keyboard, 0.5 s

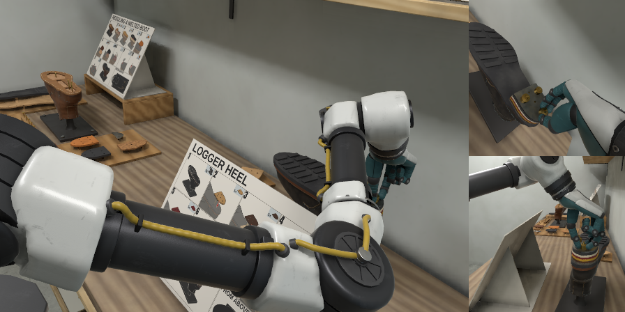R 292 420 711, 0 100 -1, 56 0 83, 9, tips 16 35 124, 24 60 126, 5 59 125, -10 41 57, -22 41 52. Base. Camera 658, 2 44 90, 100 -4 0

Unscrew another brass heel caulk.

> d1 r1 q39 x9 thumb -1 0 1 ring 0 1 -2 little 0 1 -1
